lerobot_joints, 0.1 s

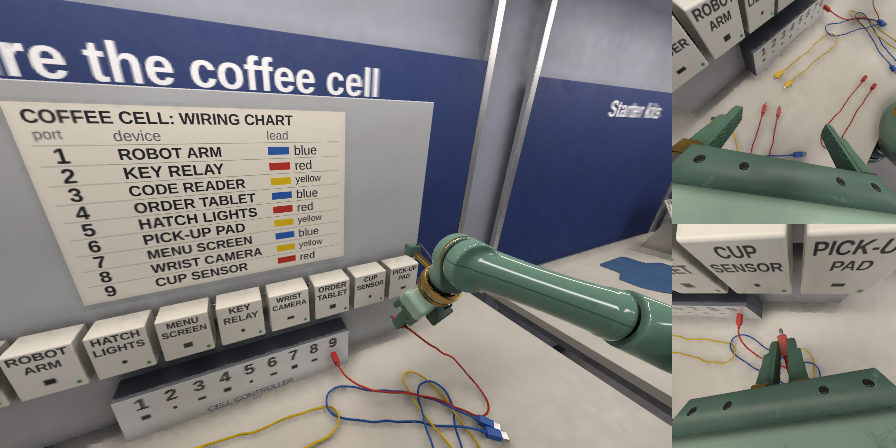R joints 64 72 -47 120 98 -92 58, 508 -336 168, 47 11 -87, 23 -97 0, 11. L joints 102 91 -86 122 137 -74 -17, 425 316 215, 29 -57 -77, -89 -45 0, 110. Torso joints 283. Base. Head -24 20. Camera 174 -38 540, 86 -38 -34, -40 -92 0
{"right_j1.pos": 64.1, "right_j2.pos": 72.4, "right_j3.pos": -47.4, "right_j4.pos": 120.5, "right_j5.pos": 98.2, "right_j6.pos": -92.3, "right_j7.pos": 57.9, "right_grip.pos": 10, "left_j1.pos": 101.9, "left_j2.pos": 91.4, "left_j3.pos": -85.6, "left_j4.pos": 121.6, "left_j5.pos": 136.8, "left_j6.pos": -73.7, "left_j7.pos": -16.6, "left_grip.pos": 100, "t1.pos": 283.5, "forward.pos": 0.0, "left.pos": 0.0, "turn_left.pos": 0.0, "pan.pos": -23.7, "tilt.pos": 20.1}

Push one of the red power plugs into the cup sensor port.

{"right_j1.pos": 69.9, "right_j2.pos": 67.1, "right_j3.pos": -50.1, "right_j4.pos": 121.5, "right_j5.pos": 98.5, "right_j6.pos": -102.5, "right_j7.pos": 74.3, "right_grip.pos": 0, "left_j1.pos": 101.9, "left_j2.pos": 91.4, "left_j3.pos": -85.6, "left_j4.pos": 121.5, "left_j5.pos": 136.8, "left_j6.pos": -73.7, "left_j7.pos": -16.7, "left_grip.pos": 100, "t1.pos": 283.5, "forward.pos": 0.1, "left.pos": 0.0, "turn_left.pos": 0.0, "pan.pos": -23.7, "tilt.pos": 20.2}
